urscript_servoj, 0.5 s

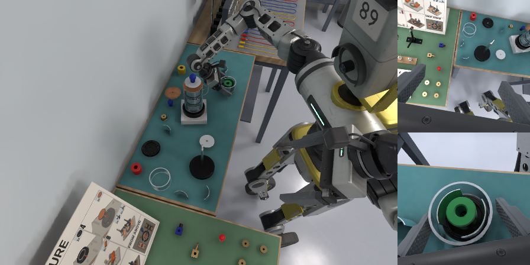R joints 82 80 -113 96 -77 101 -158, 214 -434 22, -70 9 -71, 13 99 0, 93. L joints 147 65 -85 128 -56 88 -139, 292 170 426, 50 -32 -80, -54 -84 0, 110. Torso joints 441. Base. Camera 511 325 867, -11 -53 -84, -98 21 -1
servoj([1.4312, 1.3982, -1.9690, 1.6842, -1.3470, 1.7612, -2.7525]) # right
rq_move(40) # right
servoj([2.5723, 1.1317, -1.4775, 2.2286, -0.9785, 1.5341, -2.4333]) # left
rq_move(0) # left
set_torso([0.441])
set_base([0.000, 0.000, 0.0000])

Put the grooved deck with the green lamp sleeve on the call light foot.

servoj([1.4195, 1.3847, -1.9728, 1.6732, -1.3496, 1.7528, -2.7615]) # right
rq_move(42) # right
set_base([0.000, 0.000, -0.0001])
